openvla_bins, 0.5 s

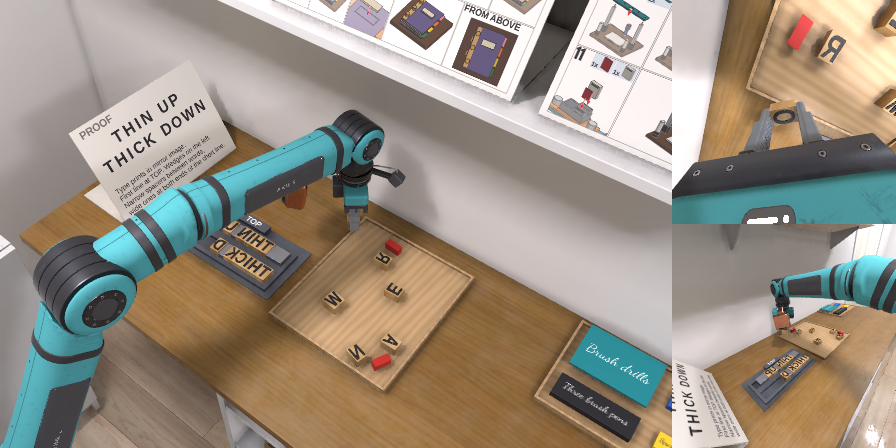R 38 -14 1438, 0 66 75, 4 75 -66, 33. Base. Camera 1137, 1 -67 -75

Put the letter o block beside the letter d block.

48 131 121 127 158 163 66 128 128 128
